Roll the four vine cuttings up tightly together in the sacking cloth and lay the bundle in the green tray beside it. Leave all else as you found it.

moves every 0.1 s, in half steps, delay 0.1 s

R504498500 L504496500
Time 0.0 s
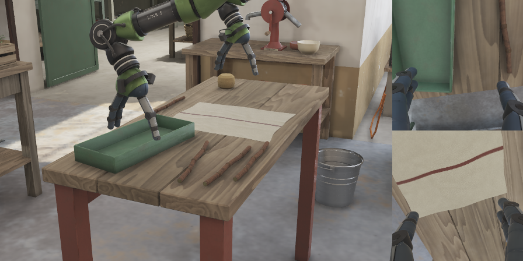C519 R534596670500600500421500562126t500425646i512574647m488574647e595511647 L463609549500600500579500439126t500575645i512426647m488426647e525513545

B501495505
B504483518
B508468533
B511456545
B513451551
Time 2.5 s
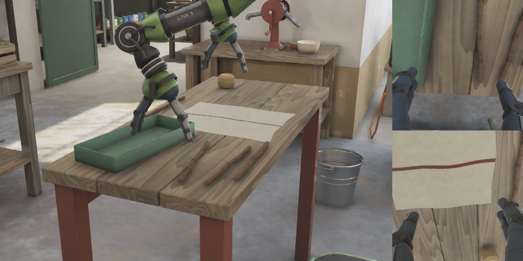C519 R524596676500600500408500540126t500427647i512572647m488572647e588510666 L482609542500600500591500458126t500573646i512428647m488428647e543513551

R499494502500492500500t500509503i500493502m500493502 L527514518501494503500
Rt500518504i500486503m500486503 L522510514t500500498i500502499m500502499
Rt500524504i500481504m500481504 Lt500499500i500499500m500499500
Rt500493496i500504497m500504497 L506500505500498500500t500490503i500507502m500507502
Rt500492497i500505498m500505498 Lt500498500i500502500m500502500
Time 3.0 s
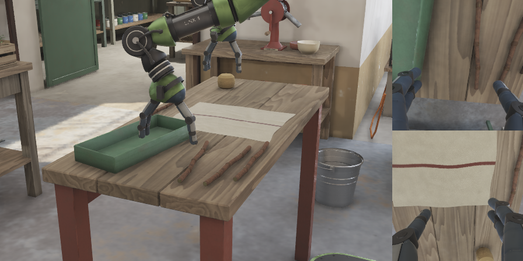C519 R523595676500600500407500537094t500446651i512558651m488558651e587510666 L485611544499600501592501460117t500567647i512433647m488433647e547516552

Rt500483495i500512496m500512496 Lt500494501i500505501m500505501
Lt500486502i500510502m500510502
Ri500505498m500505498 Lt500503499i500498499m500498499
Rt500497499 L504496500t500499500i500501500m500501500
R504498502501500503500 Lt500508497i500496498m500496498
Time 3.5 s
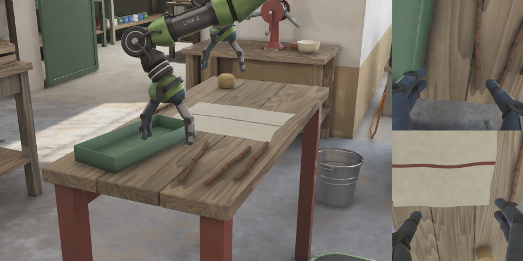C519 R523595676500600500407500537123t500430646i512569647m488569647e587510666 L485611544500600501592500461106t500561648i512438648m488438648e546516552

R501498503503498512500 L507500503t500500499i500499499m500499499
R496498505505494522500t500501500 L510504507499498502500t500502498
R493494506499484526500t500504501i500497501m500497501 L517508512t500499499i500502499m500502499
R493488506492474523500t500503500i500497500m500497500 L520510513499496502500t500496500i500503500m500503500
R491480505485466519500t500505501i500495501m500495501 L526514516501494503500t500498500i500501500m500501500
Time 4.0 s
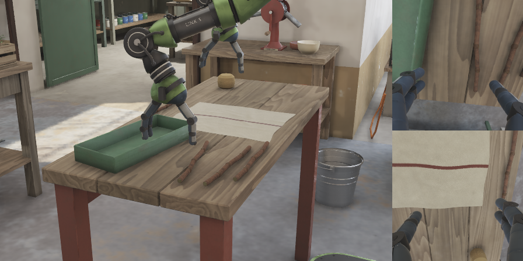C519 R521594677487599498405488528118t500432646i512567647m488567647e594515664 L487613546499600500593501462104t500560646i512439647m488439647e548517553

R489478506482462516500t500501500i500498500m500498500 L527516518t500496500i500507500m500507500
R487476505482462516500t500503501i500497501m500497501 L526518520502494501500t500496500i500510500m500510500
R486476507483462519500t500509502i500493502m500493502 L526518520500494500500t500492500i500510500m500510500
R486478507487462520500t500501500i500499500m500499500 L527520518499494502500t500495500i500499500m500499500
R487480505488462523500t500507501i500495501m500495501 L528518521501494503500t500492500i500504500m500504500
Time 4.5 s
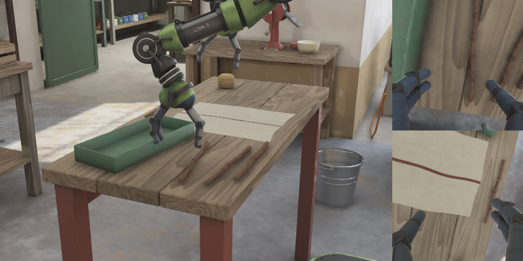C519 R518590677478596483402479506106t500439648i512562648m488562648e596517666 L491617550498600501594502466088t500553646i512448647m488448647e552520554

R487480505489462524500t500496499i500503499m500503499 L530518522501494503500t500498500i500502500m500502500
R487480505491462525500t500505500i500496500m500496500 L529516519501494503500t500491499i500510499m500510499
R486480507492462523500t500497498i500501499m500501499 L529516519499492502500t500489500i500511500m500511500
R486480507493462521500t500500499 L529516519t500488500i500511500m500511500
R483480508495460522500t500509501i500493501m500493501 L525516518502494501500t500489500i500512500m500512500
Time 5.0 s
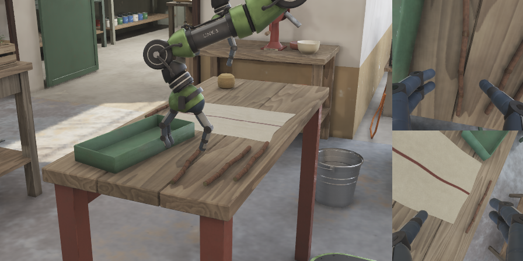C519 R514586678470590469409463482106t500439646i512561648m488561648e598518667 L496621554497600500595503470066t500541646i512458647m488458647e557523555

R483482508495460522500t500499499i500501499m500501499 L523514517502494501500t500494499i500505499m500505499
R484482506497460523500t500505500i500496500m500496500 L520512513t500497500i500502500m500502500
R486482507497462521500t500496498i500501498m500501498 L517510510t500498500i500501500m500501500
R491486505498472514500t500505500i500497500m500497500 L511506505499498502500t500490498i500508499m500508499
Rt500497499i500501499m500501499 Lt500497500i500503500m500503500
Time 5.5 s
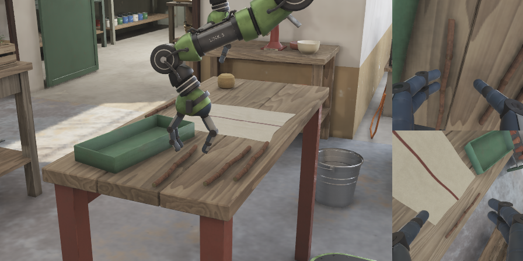C519 R511583679467585458423450460098t500442646i512558647m488558647e598517669 L500624556497600501596504473050t500533645i512466646m488466646e560524556

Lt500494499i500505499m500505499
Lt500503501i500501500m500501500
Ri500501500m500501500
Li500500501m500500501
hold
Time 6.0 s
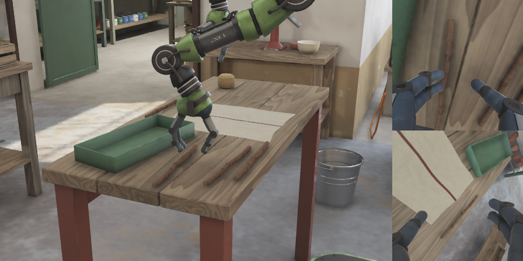C519 R511582679467584457424449458102t500440645i512559647m488559647e598517669 L500624556496600501596504473046t500532645i512469647m488469647e560524556

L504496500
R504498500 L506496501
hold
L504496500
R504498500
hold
